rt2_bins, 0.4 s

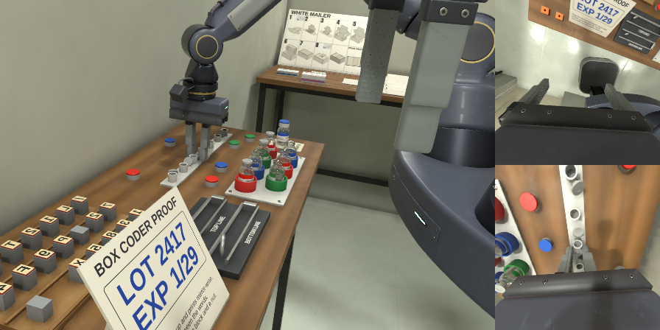R 536 -241 21, 0 0 -100, 97 -24 0, 18. L 329 292 282, 0 0 -100, 0 -100 0, 110. Camera 425 597 353, 0 -92 -38, -100 -4 9

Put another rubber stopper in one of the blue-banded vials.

0 127 126 144 128 128 128 219 128 128 128 128 128 128 0
